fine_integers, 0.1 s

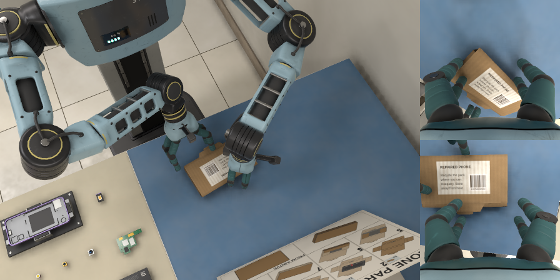R 371 8 850, 45 2 -89, 4 -100 0, 92, tips 18 -54 131, 19 54 131, -19 54 131, -19 -54 132. L 463 111 832, -9 6 -99, 74 -66 -11, 90, tips 19 53 131, 19 -53 131, -19 -52 131, -19 54 131. Base. Camera 777 -121 1868, -37 17 -91, 48 87 -3
37098,816,84977,-30457,-601,-7285,9203,1813,-5387,13126,1857,5436,13096,-1857,5391,13125,-1857,-5436,13157,46329,11051,83221,-27816,-12407,824,8950,1858,5267,13139,1857,-5303,13139,-1857,-5229,13124,-1857,5353,13084,0,0,0

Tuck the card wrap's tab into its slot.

37948,869,84838,-30990,-789,-4146,9260,1842,-5441,13115,1857,5443,13089,-1857,5440,13068,-1857,-5384,13170,46454,11060,82360,-28067,-12509,449,8925,1858,5290,13136,1857,-5285,13143,-1857,-2521,13325,-1857,5153,13184,-1,10,1
